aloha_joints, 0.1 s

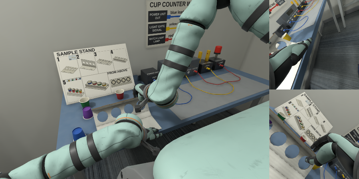R joints 137 16 -131 119 -162 80 -49, 494 4 111, 43 1 -91, 90 2 43, 26, tips 13 20 105, 18 59 105, 3 59 106. L joints 47 45 -62 134 59 -84 71, 329 31 -4, -11 -6 -99, -69 72 4, 25, tips 46 -87 62, 22 -120 81, 3 -129 86. Torso joints 213. Base. Camera 53 185 444, 80 -31 -51, -38 -93 -4
[0.822, 0.778, -1.089, 2.347, 1.026, -1.473, 1.240, 0.31, 0.046, -0.087, 0.062, 0.022, -0.120, 0.081, 0.003, -0.129, 0.086, 2.393, 0.279, -2.288, 2.068, -2.820, 1.395, -0.848, 0.33, 0.013, 0.020, 0.105, 0.018, 0.059, 0.105, 0.003, 0.059, 0.106, 0.213, 0.000, 0.000, 0.000]

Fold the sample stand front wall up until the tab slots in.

[0.836, 0.770, -1.097, 2.323, 1.064, -1.493, 1.251, 0.12, 0.047, -0.088, 0.063, 0.022, -0.120, 0.081, -0.003, -0.119, 0.095, 2.414, 0.296, -2.279, 2.083, -2.803, 1.387, -0.859, 0.38, 0.013, 0.018, 0.105, 0.018, 0.060, 0.105, 0.003, 0.061, 0.106, 0.212, 0.000, 0.000, 0.000]
